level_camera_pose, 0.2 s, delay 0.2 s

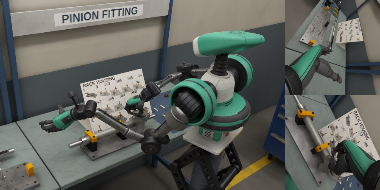R 27 935 1435, 9 99 14, -91 2 42, 3, tips 18 33 107, 18 58 108, 7 44 66, -10 41 60, -21 41 54. L -360 842 1245, -64 30 71, 57 -44 69, 96, tips 15 12 123, 21 -106 124, 4 -106 125, -13 -107 122, -28 -104 102. Base. Camera 1091, 4 49 87, 100 -8 0
R507734609509599514409502542003t500500500i500500500m500500500r500500500l500500500 L410711561436530571557456569096t500500500i500500500m500500500r500500500l500500500 B500500500

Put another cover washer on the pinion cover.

R507736609509599513409502542000t500503498i500496498r500500501
